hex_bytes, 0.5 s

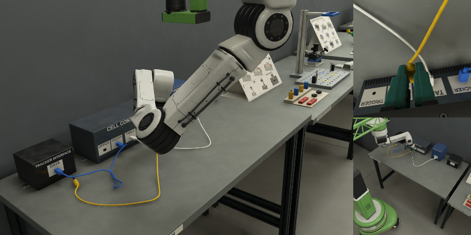R -123 546 1202, -26 94 22, -65 0 -76, 13. Base. Camera 629, -2 38 92, 100 5 0

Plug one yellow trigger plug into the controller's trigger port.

7D049E8F6800800800FFF800800800
